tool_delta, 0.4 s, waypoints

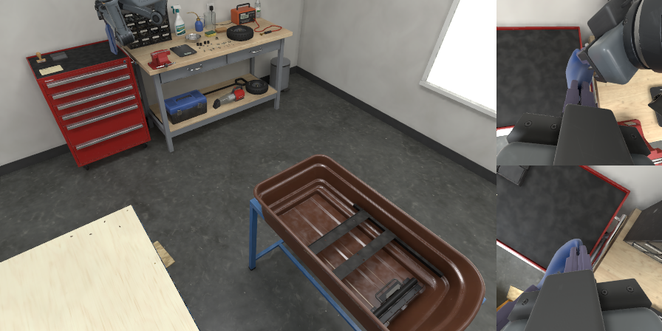R -1084 860 2578, -42 90 10, 24 0 97, 4. L -1059 827 2496, -23 75 62, 94 0 35, 8. Base. Camera 2049, 0 68 74, 100 0 0

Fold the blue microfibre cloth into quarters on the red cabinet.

R504503488499501500498 L511502490500500500499 B500500500
